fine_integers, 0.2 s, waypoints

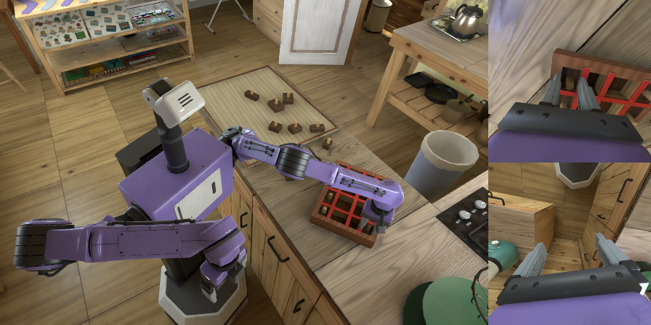R 392 -161 336, 0 0 -100, 0 100 0, 94. L 593 385 69, 0 0 -100, -98 -22 0, 34. Base. Camera 600 -337 1067, -42 50 -75, 77 64 0
39228,-16052,33639,-8,31409,13,9400,59315,38508,6851,24545,-19604,25,3351,0,0,0

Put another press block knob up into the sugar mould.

39227,-16038,33641,-7,31410,12,9400,59222,38601,8784,24556,-19602,23,3351,0,-2,-3
